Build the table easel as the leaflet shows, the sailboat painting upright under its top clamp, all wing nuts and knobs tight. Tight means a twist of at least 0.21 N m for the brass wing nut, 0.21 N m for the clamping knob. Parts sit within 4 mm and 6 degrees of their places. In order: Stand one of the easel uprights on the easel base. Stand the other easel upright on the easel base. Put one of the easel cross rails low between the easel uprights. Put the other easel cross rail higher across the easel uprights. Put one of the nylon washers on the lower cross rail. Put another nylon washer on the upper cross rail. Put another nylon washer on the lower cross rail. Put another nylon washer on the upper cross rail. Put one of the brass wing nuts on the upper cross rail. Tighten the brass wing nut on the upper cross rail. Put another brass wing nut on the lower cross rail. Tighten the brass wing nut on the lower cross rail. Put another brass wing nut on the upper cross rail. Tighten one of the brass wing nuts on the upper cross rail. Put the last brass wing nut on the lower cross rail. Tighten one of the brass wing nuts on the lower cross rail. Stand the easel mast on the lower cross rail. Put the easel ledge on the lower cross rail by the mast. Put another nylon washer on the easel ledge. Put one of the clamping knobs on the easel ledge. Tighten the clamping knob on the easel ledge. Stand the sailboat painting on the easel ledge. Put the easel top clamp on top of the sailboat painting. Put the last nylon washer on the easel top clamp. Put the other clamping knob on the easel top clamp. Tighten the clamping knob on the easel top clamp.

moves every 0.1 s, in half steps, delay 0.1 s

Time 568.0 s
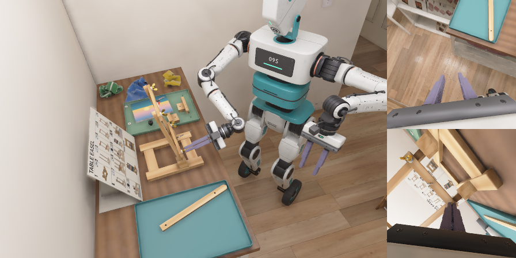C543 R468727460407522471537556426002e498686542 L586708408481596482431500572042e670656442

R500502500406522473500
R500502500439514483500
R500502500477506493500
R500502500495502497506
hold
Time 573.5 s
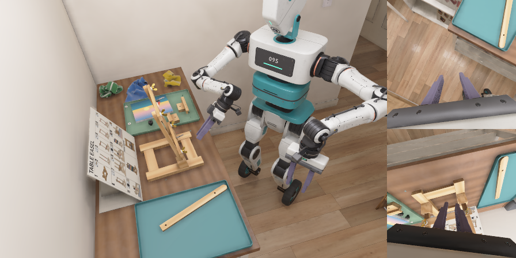C543 R483727480441577478501473404022e490697558 L574722400491599490423499564050e650656436

R503504551520480474500e460452547 L482522487504494497500
R502504553521480472500e466452545 L482522487504494497500
R503504551521480472500e469450543 L482522487504496497500
R503502551520480474508e473450545 L482522487504496496500e460504500
R500504558519480476500e477454551 L482522487504494496500
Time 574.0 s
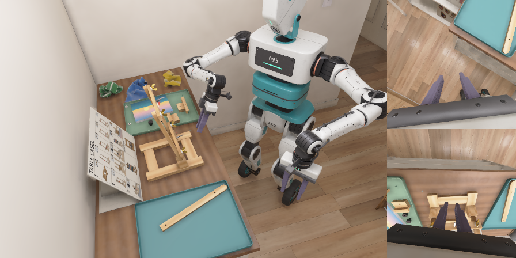C543 R484728494465592485516490402022e480685570 L569728396494600494421499561050e640658435

R497504563515478479524 L480520486502494496504
R493504572514474480500e485486569 L484520487502496496500
R489502580512470481530 L486516488504496497500
R484504581509470482500 L488516489
R480508580508470484515 L488516492501498498500
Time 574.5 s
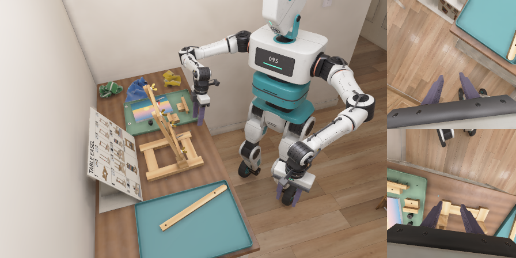C543 R482729512485599493538499407062e475678588 L565734392498600498418499557054e629660435

R481506573509472487500 L490510493501498498500
R484506568509476487505 L492508494
R488504550507482490500 L494508495500498500500
R493504532504488493500 L496506496500498500503
R499502515502494496500
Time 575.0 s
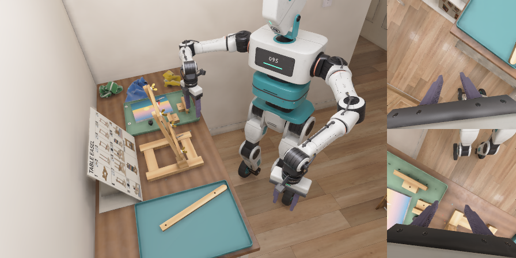C543 R477731531499600498559499419082e475678605 L563737390499600499417499556054e623662436

hold
R500500500
L500500500500500500503
L500500500500500500495
hold
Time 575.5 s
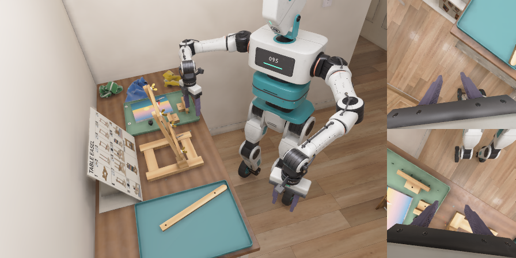C543 R477731533500600499561499421082e476678607 L562737390499600499417499555057e622663436

hold
B502500496
B507500485
B513500468
R497502501 L496502500 B520499453
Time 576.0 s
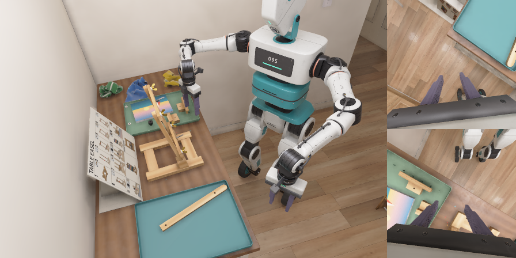C543 R475731535500600499558499419082e476678608 L556737390499600499418499558052e619663435

R498502504 L495500502 B525498442
L495500502 B528498435
B529499432
B528499434
R500500500 B525498441
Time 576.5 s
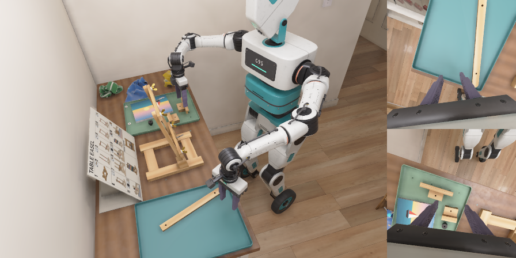C543 R461731557500600499538499407082e479678627 L506737397499600500434499575052e580663426

L503500499500500500500 B520499452
B514499466
B507500483
R502498496 L504500497
L504498497
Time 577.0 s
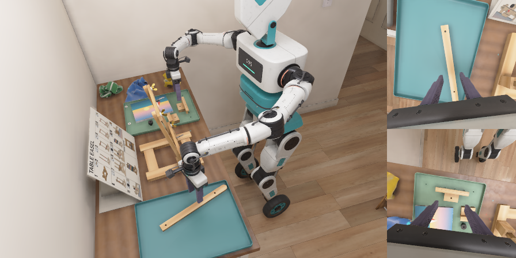C543 R455731571500600499525499403082e483678640 L478737406500600500445500583052e551663425

hold
hold
hold
hold
hold
hold
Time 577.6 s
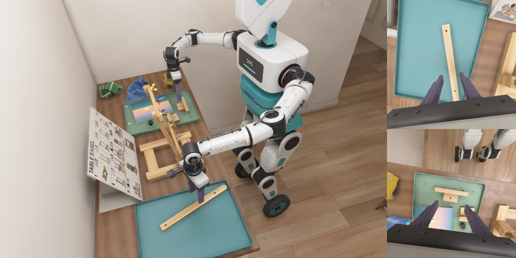C543 R456731570500600499525499403082e483678639 L479737406499600500444499583052e552663425

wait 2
L500510500
L499520502
L499534506
L498544508
L502550505
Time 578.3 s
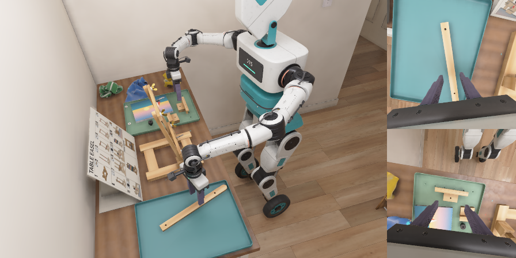C543 R456731570500600499525499403082e483678639 L479743407499600500444499583052e552665425

L502550501500502500500
L500544500
L499534502
L499524502
L497514501
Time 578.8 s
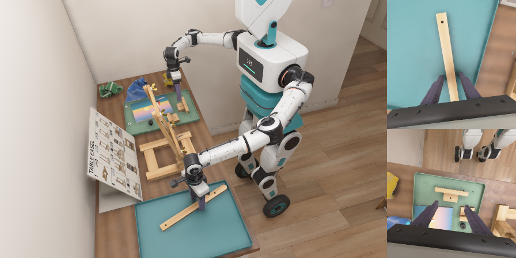C543 R456731570500600499525499403082e483678639 L479754407499600500445499584052e551671426

L497506501
hold
hold
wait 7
L500502500500500500484
L503504499500500500460
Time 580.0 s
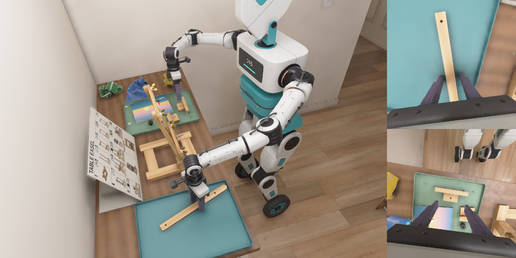C543 R456731570500600499525499403082e483678639 L479755407499600500445499584052e550672426

L502504501500500500460
L500502500500500500461
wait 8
L500500500
hold
L500496500
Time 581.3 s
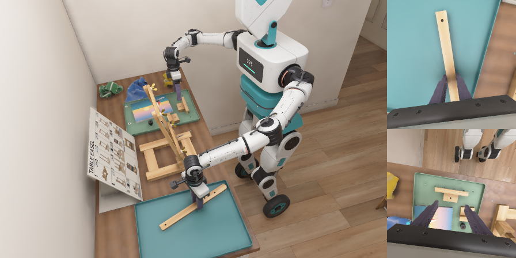C543 R456731570500600499525499403082e483678639 L479756407499600500445499584027e550672426

L501490498
L501478498
L501464498
Re500500500 L503454499500502500500e504470496
L508452497498508499500
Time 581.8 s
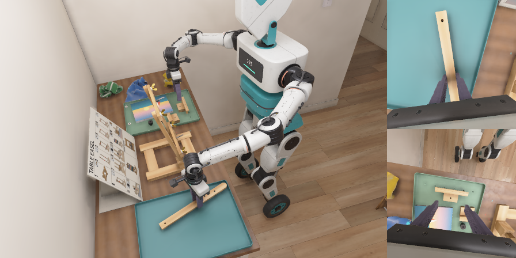C543 R456731570500600499525499403082e483678639 L479751407499600500445499584027e551670425

L514456498497516501500
L519464498499526502500
L521466497499532502500
L522464496499534502500
L523464494498534504500
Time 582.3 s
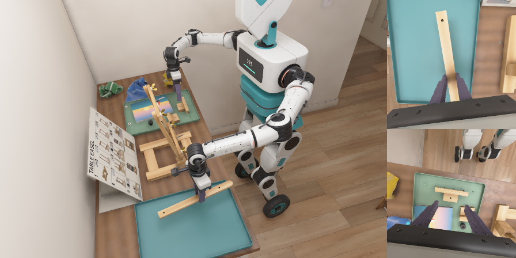C543 R456731570500600499525499403082e483678639 L483740406498600499461500592027e558663421

L526464493498534504500
L528466494499536502500
L523468494496536503500
L520470497496534503500e532484489
L516470499496534504500
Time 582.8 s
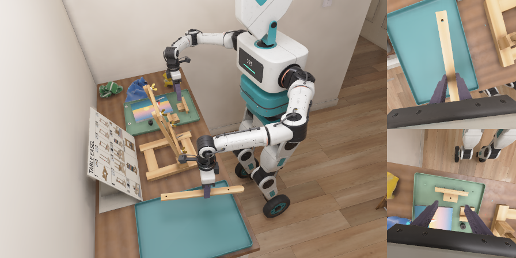C543 R456731570500600499525499403082e483678639 L490731405494600498494502600027e568660417

L511474501494534504500
L506478501492534503500
L504482504491534504500
L505482507493534505500
L505482507493534505500
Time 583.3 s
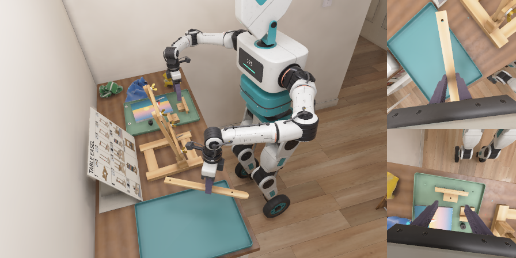C543 R456731570500600499525499403082e483678639 L493724405489599494526509596027e575657415

L504482506491534504500
L504482506491534504500
L504480506493532505500e524492497
L504480506493532505500
L504482506491534504500
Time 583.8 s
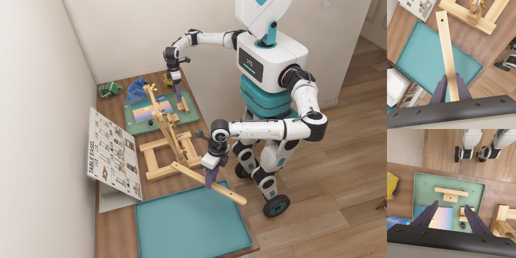C543 R456731570500600499525499403082e483678639 L494719407482598491555518582027e581656413

L504482506490534506500
L505480507492534507500
L506480505493534505500
L504482504491534504500
L503482508491534504500
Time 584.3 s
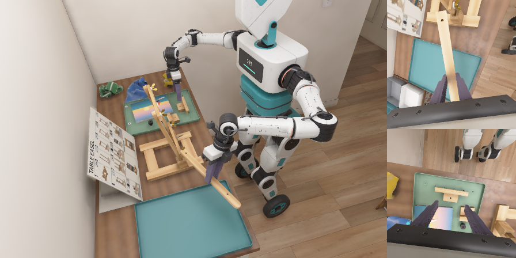C543 R456731570500600499525499403082e483678639 L496714408473596490577528558027e588656412

L498482513488532505500
L496482516486530506500
L494484521483528507500e516494499
L493482523480528508500
L492480525479528510500
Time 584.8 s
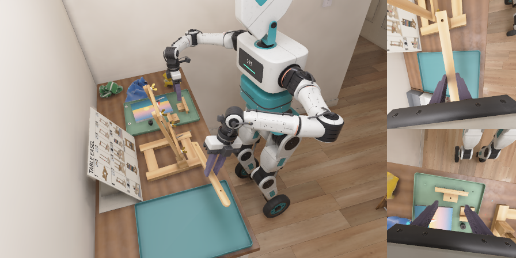C543 R456731570500600499525499403082e483678639 L495709412465593487588537529027e592656412

L490480524479526510500
L489482526479526510500
L488482528479526510500
L488484528479526510500
L486484527479528510500
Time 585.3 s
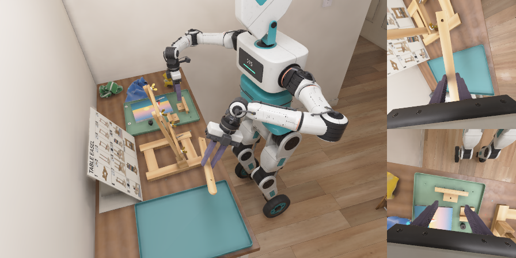C543 R456731570500600499525499403082e483678639 L492704419453586479588548497027e595656412

L486484529479528510500
L487482529479526507500
L487480529478526509500
L489480530479528510500
L490480529479528510500
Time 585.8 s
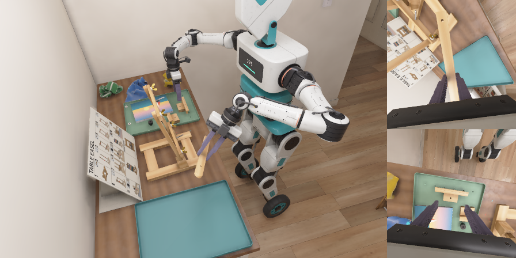C543 R456731570500600499525499403082e483678639 L489700426440576475579550465027e596656412

L487480529479526510500e506494501
L486482531478524509500
L485482535476524508500
L484484541475522510500
L484484546474518512500
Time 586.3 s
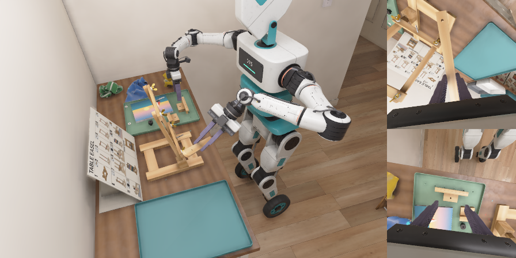C543 R456731570500600499525499403082e483678639 L485694435429566476563545437027e597656412

L484486550471516512500
L481486555470516511500
L480488557470514511500
L481486560471514512500
L482484563471514512500e437480518
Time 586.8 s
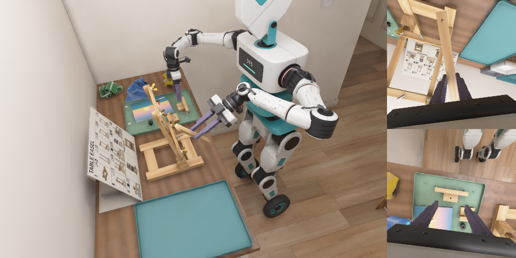C543 R456731570500600499525499403082e483678639 L480690449419551472548531417027e586653413

L481484560470514511500
L479484559470514511500
L477488558474512512500
L476492555479510510500
L475494554483508507500
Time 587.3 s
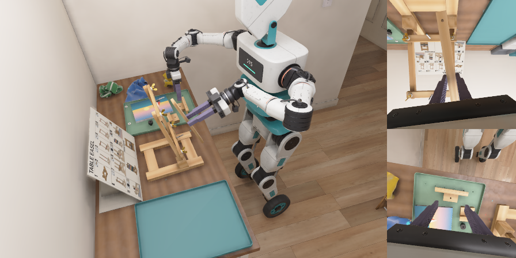C543 R456731570500600499525499403082e483678639 L474686465410534471534510407027e567649419

L476494555487504507500
L476496553492502507500
L476498548495502506500e447492543
L477500540496502504500
L477500529496502503500
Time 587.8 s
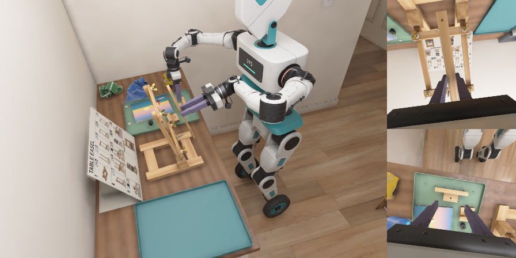C543 R456731570500600499525499403082e483678639 L467685479407525471530502405027e550648430

L476500517
L478504504499500502500
L481506497
L487504495
L492500498
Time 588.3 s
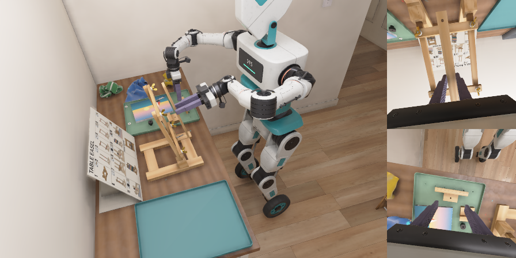C543 R456731570500600499525499403082e483678639 L461686483407522471530501404027e544648434

hold
hold
L500500500
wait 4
L498500499
hold
